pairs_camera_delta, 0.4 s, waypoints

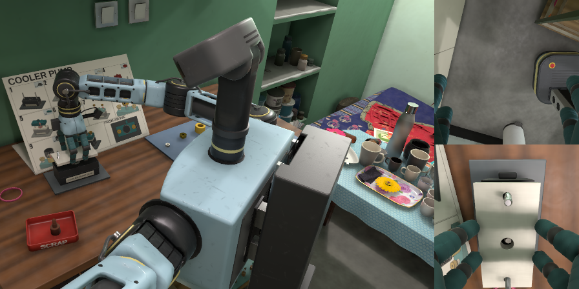R -425 22 1194, -11 83 55, 60 50 -63, 52, tips 18 -34 131, 19 35 131, -19 35 131, -19 -34 131. L -462 282 559, -11 83 55, 44 -45 77, 112, tips 19 66 131, 19 -66 131, -19 -66 131, -19 66 131. Base. Camera 811, 11 -83 -55

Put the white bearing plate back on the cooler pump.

R: position x=-1 y=+8 z=+6 rotation rx=-0.1 ry=+0.5 rz=+0.2 grip=-15 thumb thumb_x=+0 thumb_y=+11 thumb_z=-2 index index_x=+0 index_y=-18 index_z=-3 middle middle_x=+0 middle_y=-17 middle_z=-3 ring ring_x=+0 ring_y=+17 ring_z=-3 | L: position x=+1 y=-1 z=+0 rotation rx=+0.0 ry=+0.0 rz=+0.1 | base forward=+0 left=+0 turn_left=+0.0
